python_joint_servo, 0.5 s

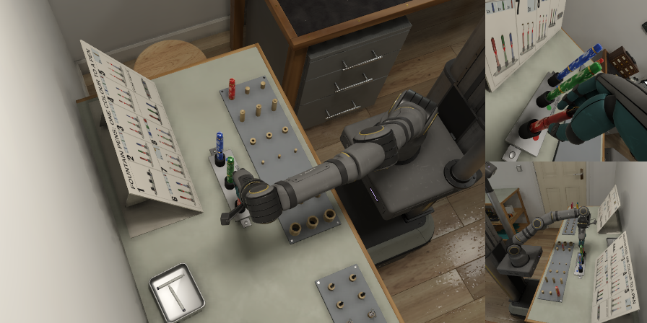R joints -33 55 -48 38 1 104 97, 562 46 966, 0 0 -100, -14 -99 0, 21, tips 13 22 104, 18 56 106, 4 56 105. Torso joints 434. Base. Camera 776 476 2148, -19 -39 -90, -92 38 3
arm.servo_j([-0.577, 0.953, -0.841, 0.659, 0.011, 1.813, 1.685])
arm.gripper.move(0.021)
arm.move_thumb(0.013, 0.022, 0.104)
arm.move_index(0.018, 0.056, 0.106)
arm.move_middle(0.004, 0.056, 0.105)
torso.move(0.434)
base.move(0.000, 0.000, 0.000)

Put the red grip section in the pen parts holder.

arm.servo_j([-0.569, 0.960, -0.839, 0.644, 0.014, 1.824, 1.685])
arm.gripper.move(0.012)
arm.move_thumb(0.013, 0.026, 0.104)
arm.move_index(0.018, 0.050, 0.106)
arm.move_middle(0.004, 0.051, 0.105)
